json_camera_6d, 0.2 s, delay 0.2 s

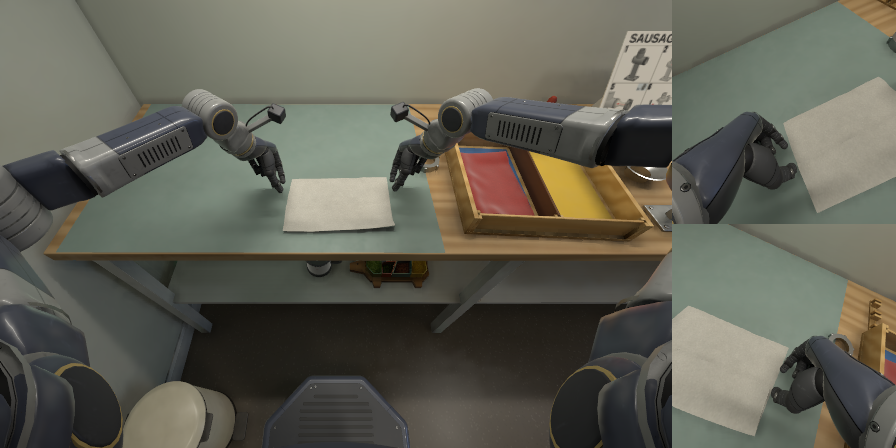R 143 -104 690, -31 76 57, 0 -60 80, 14, tips 15 26 124, 15 67 125, 6 44 74, -10 40 66, -21 39 60. L -134 -100 685, 31 76 58, 0 60 -80, 14, tips 15 -26 124, 15 -67 125, 6 -44 75, -10 -41 66, -21 -39 59. Base. Head 0 55. Camera 1434, 0 -57 -82
{"right": {"position": [0.143, -0.104, 0.690], "rotation": [-0.951, -0.246, -0.186, 0.000, -0.603, 0.797], "gripper": 0.014, "thumb": [0.015, 0.026, 0.124], "index": [0.015, 0.067, 0.125], "middle": [0.006, 0.044, 0.074], "ring": [-0.010, 0.040, 0.066], "little": [-0.021, 0.039, 0.060]}, "left": {"position": [-0.134, -0.100, 0.685], "rotation": [0.951, -0.247, -0.188, 0.000, 0.605, -0.796], "gripper": 0.014, "thumb": [0.015, -0.026, 0.124], "index": [0.015, -0.067, 0.125], "middle": [0.006, -0.044, 0.075], "ring": [-0.010, -0.041, 0.066], "little": [-0.021, -0.039, 0.059]}, "base": [0.000, 0.000, 0.000], "head": [0.000, 0.958]}

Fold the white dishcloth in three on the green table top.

{"right": {"position": [0.128, -0.105, 0.691], "rotation": [-0.957, -0.282, -0.060, 0.138, -0.631, 0.763], "gripper": 0.021, "thumb": [0.015, 0.021, 0.124], "index": [0.015, 0.073, 0.125], "middle": [0.006, 0.044, 0.074], "ring": [-0.010, 0.040, 0.066], "little": [-0.021, 0.039, 0.059]}, "left": {"position": [-0.148, -0.089, 0.672], "rotation": [0.972, -0.125, -0.199, -0.056, 0.701, -0.711], "gripper": 0.021, "thumb": [0.015, -0.022, 0.124], "index": [0.015, -0.072, 0.125], "middle": [0.006, -0.044, 0.075], "ring": [-0.010, -0.041, 0.066], "little": [-0.021, -0.039, 0.059]}, "base": [0.000, 0.000, 0.000], "head": [0.000, 0.958]}
